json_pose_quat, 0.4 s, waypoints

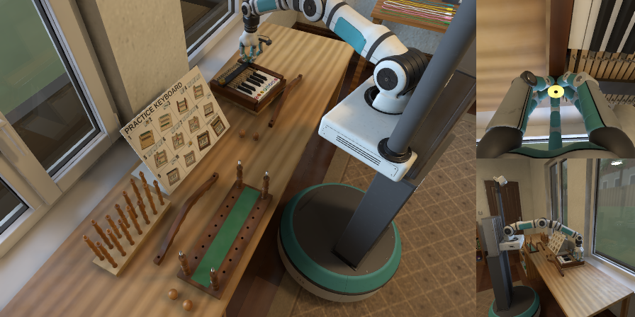R 774 -124 94, 0 0 -100, 67 74 0, 21, tips 0 -18 145, 17 -5 145, 12 14 145, -12 15 145, -17 -6 145. Base. Camera -159 909 1017, 44 -45 -77, -71 -70 0
{"arm": {"position": [0.774, -0.124, 0.094], "rotation": [0.001, 0.359, 0.933, 0.000], "gripper": 0.021, "thumb": [0.000, -0.018, 0.145], "index": [0.017, -0.005, 0.145], "middle": [0.012, 0.014, 0.145], "ring": [-0.012, 0.015, 0.145], "little": [-0.017, -0.006, 0.145]}, "base": [0.000, 0.000, 0.000]}

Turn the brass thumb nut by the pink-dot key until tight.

{"arm": {"position": [0.775, -0.123, 0.095], "rotation": [0.001, 0.713, 0.701, 0.000], "gripper": 0.006, "thumb": [0.000, 0.007, 0.129], "index": [-0.015, 0.004, 0.119], "middle": [-0.011, -0.013, 0.118], "ring": [0.010, -0.013, 0.119], "little": [0.015, 0.004, 0.119]}}
